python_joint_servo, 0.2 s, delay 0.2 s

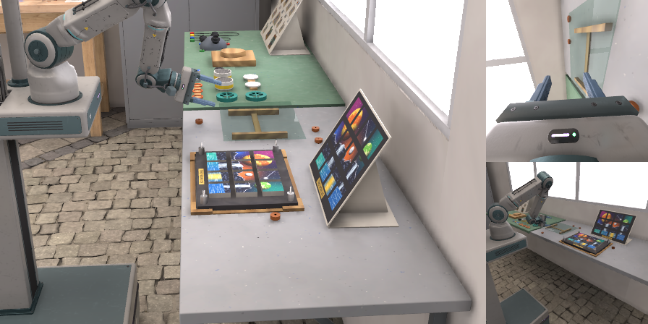R joints 22 56 37 141 9 -86 59, 557 70 128, 95 0 -30, -30 -4 -95, 64. Torso joints 612. Base. Camera 499 -2001 822, 7 91 -41, 100 -7 0
arm.servo_j([0.390, 0.974, 0.642, 2.468, 0.152, -1.500, 1.023])
arm.gripper.move(0.064)
torso.move(0.612)
base.move(0.000, 0.000, 0.000)

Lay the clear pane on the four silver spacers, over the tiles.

arm.servo_j([0.313, 1.126, 0.597, 2.419, 0.072, -1.720, 1.052])
